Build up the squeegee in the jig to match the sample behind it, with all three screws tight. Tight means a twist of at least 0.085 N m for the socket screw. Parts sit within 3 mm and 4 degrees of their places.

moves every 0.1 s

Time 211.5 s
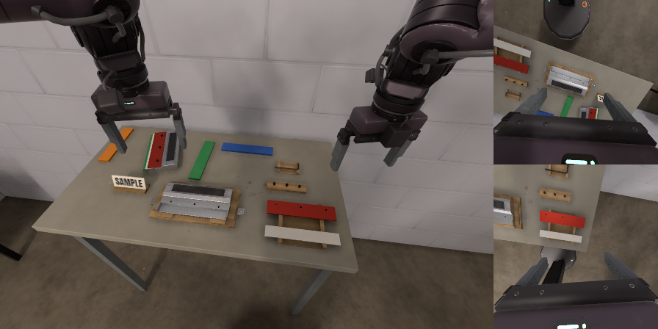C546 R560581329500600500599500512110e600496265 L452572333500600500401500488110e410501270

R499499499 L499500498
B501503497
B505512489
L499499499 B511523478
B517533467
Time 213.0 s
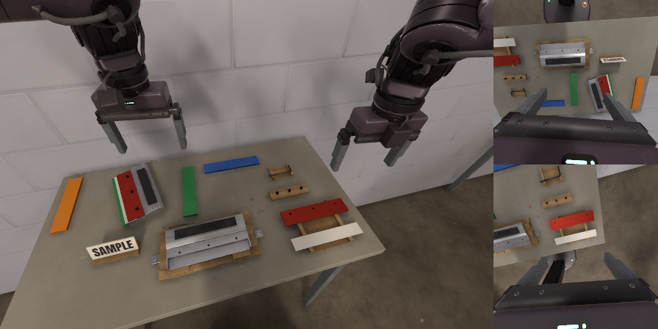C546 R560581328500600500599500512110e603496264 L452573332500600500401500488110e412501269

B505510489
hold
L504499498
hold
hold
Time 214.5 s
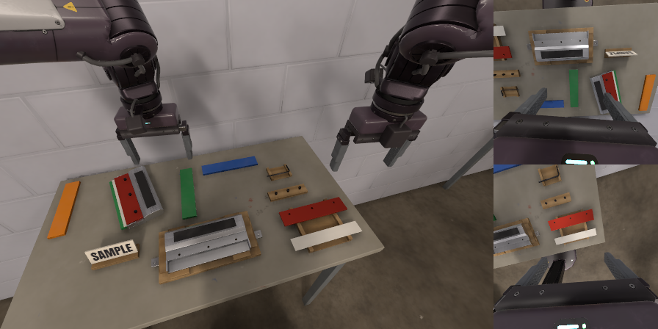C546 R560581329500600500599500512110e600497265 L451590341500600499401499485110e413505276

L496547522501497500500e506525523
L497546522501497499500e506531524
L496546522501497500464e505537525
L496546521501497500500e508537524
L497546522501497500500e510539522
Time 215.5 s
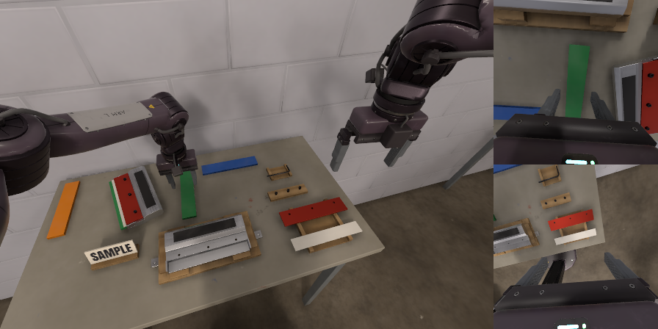C546 R560581328500600500599500512110e600496264 L447642363499600500403499475059e422543297

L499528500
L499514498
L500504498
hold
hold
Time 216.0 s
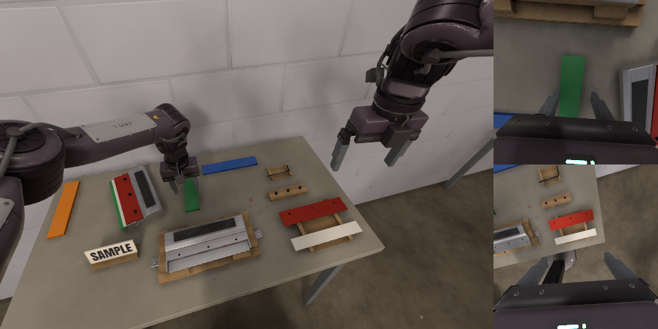C546 R560580328500600500599500512110e600496264 L448648363500600500403500475059e423549298

L499499499
hold
hold
L501496506
L504492518
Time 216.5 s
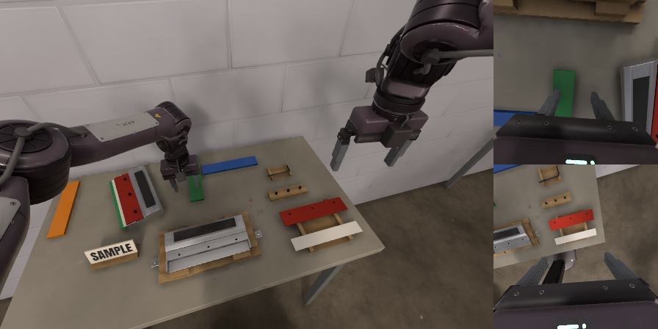C546 R560580328500600500599500512110e600496264 L448647365500600500403500475059e425549298

L506495523
L506503521e554525504
L506506517500501500500e552528500
L504501510
hold
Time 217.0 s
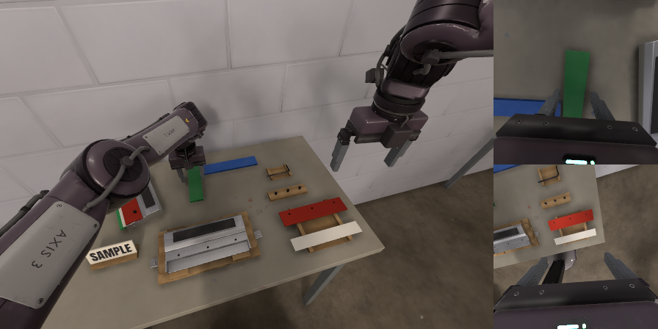C546 R560581328500600500599500512110e600496264 L451647376500600500403500476059e447559300

hold
hold
hold
L500499496
B503500500
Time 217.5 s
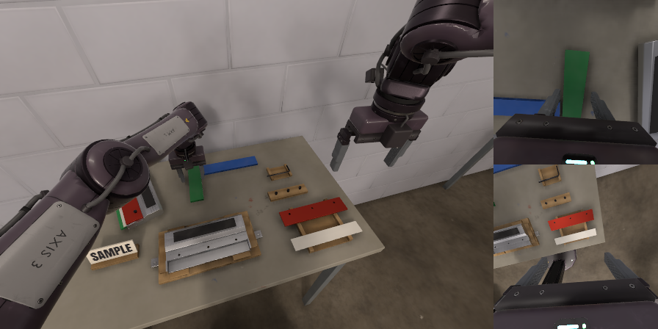C546 R560581328500600500599500512110e600496264 L451648376500600500403500476059e448559300

B511500500
B518500500
B518500500
B510500500
hold
